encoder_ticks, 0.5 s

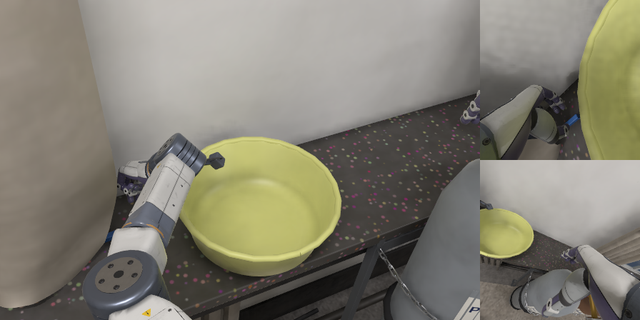R joints 110 43 -76 115 -101 97 -110, 503 -136 433, 0 0 -100, 100 0 0, 96, tips 15 -12 123, 21 106 124, 4 106 125, -13 107 122, -28 104 102. L joints 70 32 -76 50 36 -68 45, 730 395 88, -16 29 -94, -91 -40 3, 30, tips 15 -25 124, 24 -70 126, 6 -70 125, -10 -40 66, -21 -39 60. Torso joints 849. Base. Camera -10 330 919, 71 -14 -69, -13 -99 6
3295,2537,1182,3353,901,3150,792,96,15,-12,123,21,106,124,4,106,125,-13,107,122,-28,104,102,2843,2408,1187,2623,2456,1269,2563,30,15,-25,124,24,-70,126,6,-70,125,-10,-40,66,-21,-39,60,849,0,0,2048

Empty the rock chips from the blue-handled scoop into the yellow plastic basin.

3295,2536,1182,3352,901,3150,792,96,15,-12,123,21,106,124,4,106,125,-13,107,122,-28,104,102,2830,2405,1187,2601,2449,1295,2563,30,15,-25,124,24,-70,126,6,-69,125,-10,-40,66,-21,-39,60,849,0,0,2048
